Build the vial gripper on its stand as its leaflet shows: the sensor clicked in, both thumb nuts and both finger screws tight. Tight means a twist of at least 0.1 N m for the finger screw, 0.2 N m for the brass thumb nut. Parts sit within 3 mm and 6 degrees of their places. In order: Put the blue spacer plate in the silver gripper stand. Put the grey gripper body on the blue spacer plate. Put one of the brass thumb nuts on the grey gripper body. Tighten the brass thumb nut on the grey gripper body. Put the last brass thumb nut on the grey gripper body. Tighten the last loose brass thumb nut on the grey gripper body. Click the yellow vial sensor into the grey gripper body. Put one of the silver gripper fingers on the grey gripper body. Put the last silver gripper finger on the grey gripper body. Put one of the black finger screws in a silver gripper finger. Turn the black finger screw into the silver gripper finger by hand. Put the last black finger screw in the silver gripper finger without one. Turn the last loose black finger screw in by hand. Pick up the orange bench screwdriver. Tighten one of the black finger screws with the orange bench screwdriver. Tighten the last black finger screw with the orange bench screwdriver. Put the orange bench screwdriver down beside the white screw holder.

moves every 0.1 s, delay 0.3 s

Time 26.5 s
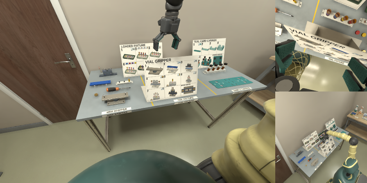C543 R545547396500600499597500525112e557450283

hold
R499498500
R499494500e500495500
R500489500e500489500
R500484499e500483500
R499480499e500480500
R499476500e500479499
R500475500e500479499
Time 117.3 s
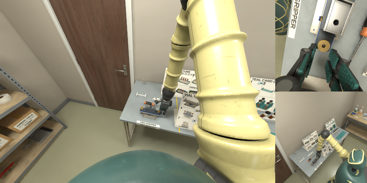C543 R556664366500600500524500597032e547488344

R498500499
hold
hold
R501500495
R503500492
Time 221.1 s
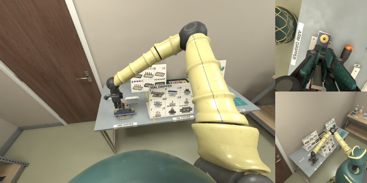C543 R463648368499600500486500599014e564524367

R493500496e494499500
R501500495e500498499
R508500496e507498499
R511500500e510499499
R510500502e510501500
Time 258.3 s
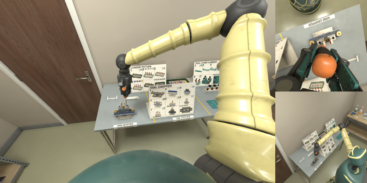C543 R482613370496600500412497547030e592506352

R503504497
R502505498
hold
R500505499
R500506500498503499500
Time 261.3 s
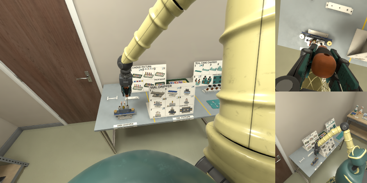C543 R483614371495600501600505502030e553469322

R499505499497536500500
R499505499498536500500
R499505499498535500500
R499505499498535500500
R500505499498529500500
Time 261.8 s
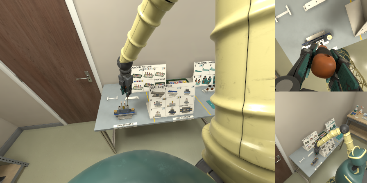C543 R483614371496600500580503440030e537464314

R500505499499516500500
hold
hold
R500497500
R500494499499498500500
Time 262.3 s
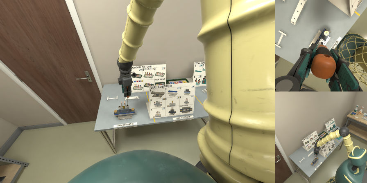C543 R483614371496600500539502408030e526463307

R500495499500492499500
R500498499501483499500
R500500500502468500500
R500500501503455500500
R501500501503449499500e536505521
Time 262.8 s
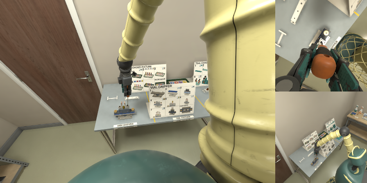C543 R483612370496600500543501410030e527462306

R501500500503449499500
R499500499503449499500
R499500499503448499500e537511522
R499500499503448499500
R500500500503449500500e540517524
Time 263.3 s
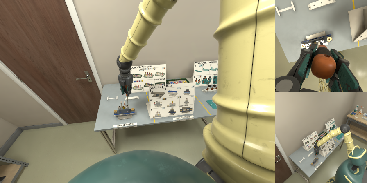C543 R483613370497600501591504459030e543464315

R500500500503449500500
R500500500503448500500e539522524
R500500500504448499500e537525524
R500500500504448499500
R499500500503448499500
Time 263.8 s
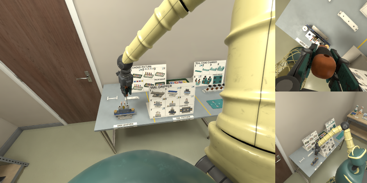C543 R483612370495600503580502561030e563472327

R499500499503448499500e531529522
R499501499503448500500
R500501500503452500500
R500500500502469500500
hold
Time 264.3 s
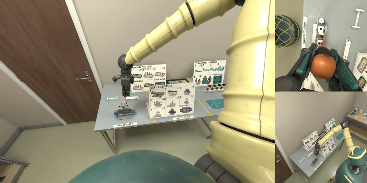C543 R483612370493600503494496600030e581486339

hold
hold
R505500497500500500500
R509500494
R507500494e508501498
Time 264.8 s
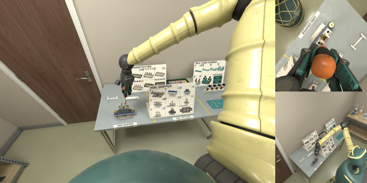C543 R483613370491600502449493586030e588493343

R503499497e504502500
hold
hold
R499500500
R499502500
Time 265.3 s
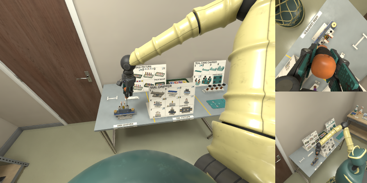C543 R486613369491600503449493586030e591493343

R499504500
R499505500
R499505500
R500505500
R499505500500501500500
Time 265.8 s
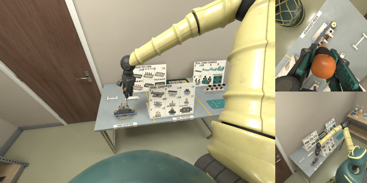C543 R485614369491600502449493586030e590493343

R498505501499507500500
R497505503498514500500
R498505502498523500500
R499505501498531501500
R500505501498535501500
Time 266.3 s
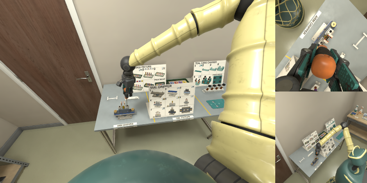C543 R485614369491600502453494588030e589493343

R500504501498536500500
R500504500498536500500
R500505500498535499500
R500505500498536499500
R500505500497536499500
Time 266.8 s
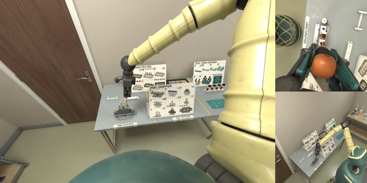C543 R485614370490600501506499600030e582485338

R500505500497536499500
R500505500497536499500
R500505500497536499500
R500506499497536499500
R500505499497535499500
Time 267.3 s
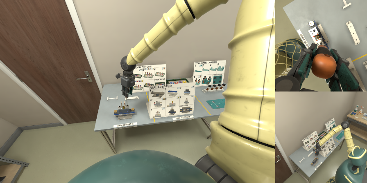C543 R485614370490599502565505576030e569475330

R500505499497535500500
R500505499496536500500
R500505499496536500500
R499505499496536500500
R499505499496535500500
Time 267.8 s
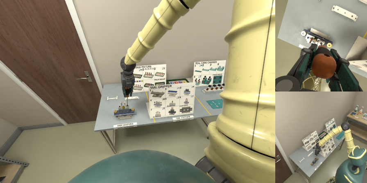C543 R485614370490600503598509519030e555467321

R499505499497535500500
R500505499497536500500
R499505500496536500500
R500503500496535500500
R500503500497535500500
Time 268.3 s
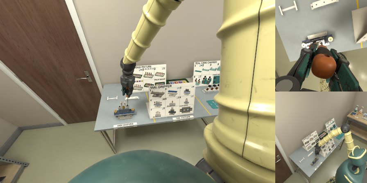C543 R485614370491600503589509455030e541463313

R500504499497535501500
R499504499498526500500
R499504500499513500500
hold
R500504500
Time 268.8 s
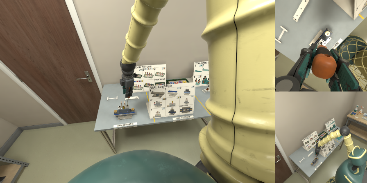C543 R485615370491600502543506410030e527462306

R500500501500500500500
R500498500
R501495499
R501494498501495500500
R501496498502487499500
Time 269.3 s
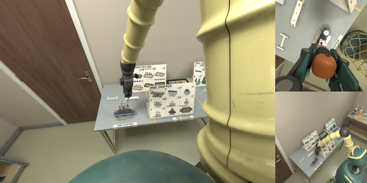C543 R485615370491600502532505405030e524462304

R501499500504474498500
R500500501507460497500
R499500500508452497500
R500499499508449497500e530500513
R500499500508449497500
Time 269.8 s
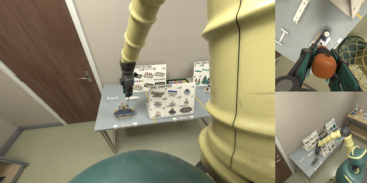C543 R485613369492600504551507414030e527461304

R500500500508449497500
R499500500509449496500e533505515
R499499500509449497500
R500499500508450497500
R501500500508449497500
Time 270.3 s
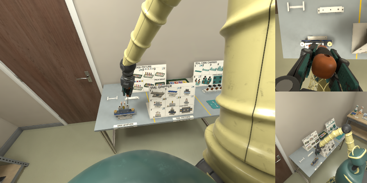C543 R485614369491599511599510492030e542462310

R499501500508448496500
R499500500509449497500
R499500499509449497500e550527526
R500500499508449497500
R501501500508449497500
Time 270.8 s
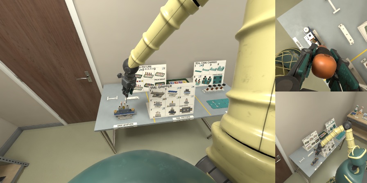C543 R485613370483598514562499578030e564467320

R500500501508449497500
R499500500506462498500
R499500499503483499500
hold
hold
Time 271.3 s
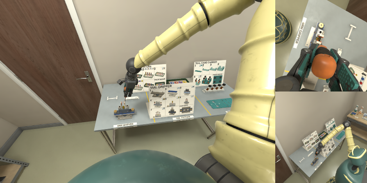C543 R485613369477597511480485597030e589484334

hold
hold
hold
hold
hold
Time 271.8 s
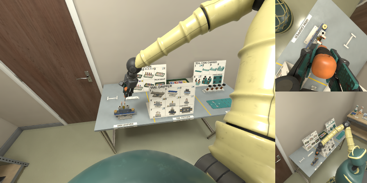C543 R485613370476597510457481588030e592487336

R500500502
R501500505500498499500
R501499507500490496500e506513510
R500498508500482493500
R502498503499477491500
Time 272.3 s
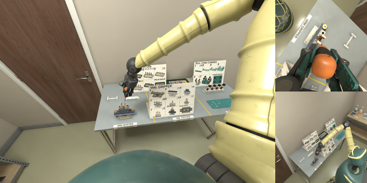C543 R485613370476597509457481588030e592487336

R502498496499475490500
R496498493500474489500
R490500492500475489500
R489501494500479491500e478504510
R491501496500485494500
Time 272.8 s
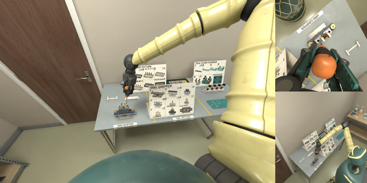C543 R486613372485599503433488573030e593494342

R496500498500492497500
R500500498
R500500499
hold
hold
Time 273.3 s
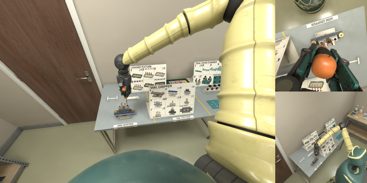C543 R482613369500600500410500543030e584494346

hold
R500500500
R499503501
R499505501
R499505501
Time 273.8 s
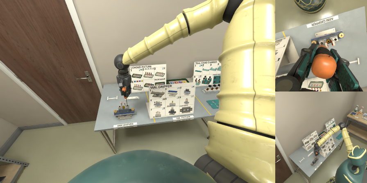C543 R482613369500600500409500542030e583495346

R499504500
R500505499
R500505500500504500500
R499504502499510500500
R499505503499519500500
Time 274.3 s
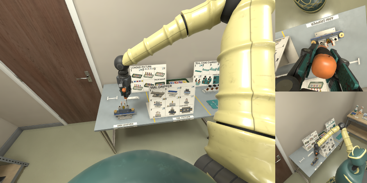C543 R482615370501600500409500542030e582495347

R499505502500528500500
R500504500501533500500
R500504500502535499500
R500504500501535499500
R500505501501536499500
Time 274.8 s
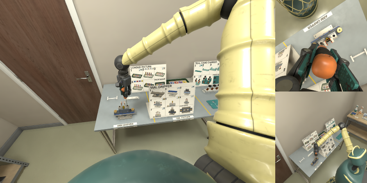C543 R481615370500600499428501569030e579492345

R501505500501536499500
R501505500501536499500
R501505500501535499500
R501505500500535499500
R501505500500536499500
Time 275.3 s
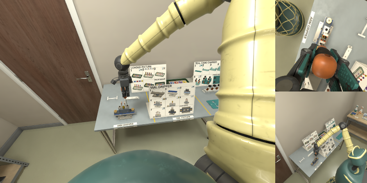C543 R481615370500600500485500599030e569482338

R501505500500536499500
R501505500500535498500
R501504499500535498500
R501504499500536498500
R501505499500536498500
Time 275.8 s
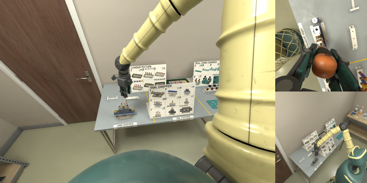C543 R481615371499600500548501588030e557473329

R501505499500535498500
R501505499500535498500
R500505499499536498500
R500505499499536499500
R501505499499535499500
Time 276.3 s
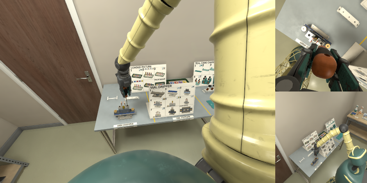C543 R481615371499600500592501540030e543467319

R501505499500536499500
R500505499500536499500
R500505499499535499500
R500505500499527499500
R500500501500499500500
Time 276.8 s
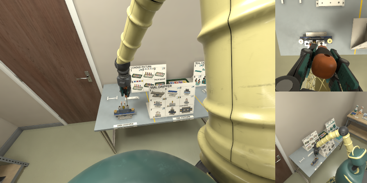C543 R482615371499600501597501476030e528464310

hold
hold
R500500500
hold
hold
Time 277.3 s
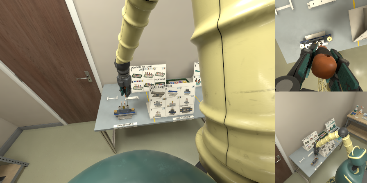C543 R482615370499600500591501459030e523464306

R500501500500505500500
R500503500500513501500
R500504500500515500500
R499505499501514500500
R499505500500510500500
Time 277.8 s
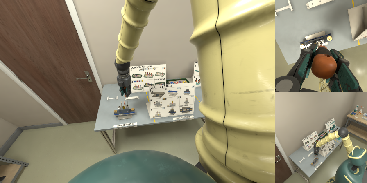C543 R482615371499600500589501454030e522464306

R499505500500505500500
hold
hold
R500491500500497501500
R501482501500491500500
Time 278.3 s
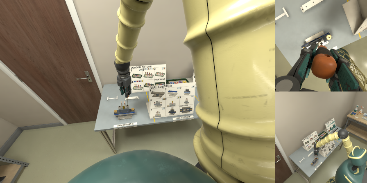C543 R482615371500600500581500441030e518464304

R505477509500478500500
R510482517500465500500
R516490530500458500500
R519498539500456500500
R520504541500456500500
